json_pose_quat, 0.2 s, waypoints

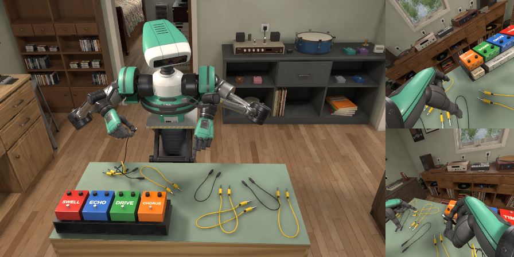R 495 -85 307, -7 72 -69, 100 10 0, 0, tips 17 35 106, 19 55 108, 7 45 63, -10 42 56, -22 41 51. L 487 161 225, 5 -21 -98, -100 6 -6, 56, tips 15 2 126, 15 -94 127, 6 -44 73, -10 -40 65, -21 -39 59. Base. Camera 1553 226 992, -85 -6 -53, -5 100 -3
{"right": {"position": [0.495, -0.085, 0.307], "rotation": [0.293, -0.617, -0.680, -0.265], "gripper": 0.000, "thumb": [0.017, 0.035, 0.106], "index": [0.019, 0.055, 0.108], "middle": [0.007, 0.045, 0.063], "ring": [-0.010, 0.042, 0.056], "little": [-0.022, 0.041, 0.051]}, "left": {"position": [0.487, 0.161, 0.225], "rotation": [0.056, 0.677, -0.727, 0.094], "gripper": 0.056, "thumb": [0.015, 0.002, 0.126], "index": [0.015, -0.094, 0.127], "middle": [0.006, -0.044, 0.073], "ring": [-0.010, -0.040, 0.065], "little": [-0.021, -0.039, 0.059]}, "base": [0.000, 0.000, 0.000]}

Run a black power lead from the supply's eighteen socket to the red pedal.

{"right": {"position": [0.495, -0.081, 0.366], "rotation": [0.339, -0.603, -0.650, -0.315], "thumb": [0.018, 0.041, 0.102], "index": [0.020, 0.047, 0.103], "ring": [-0.010, 0.043, 0.055], "little": [-0.021, 0.041, 0.052]}, "left": {"position": [0.489, 0.116, 0.191], "rotation": [0.103, 0.680, -0.714, 0.129], "gripper": 0.054, "thumb": [0.015, -0.001, 0.124], "index": [0.015, -0.092, 0.125], "middle": [0.006, -0.044, 0.075], "little": [-0.021, -0.039, 0.060]}}
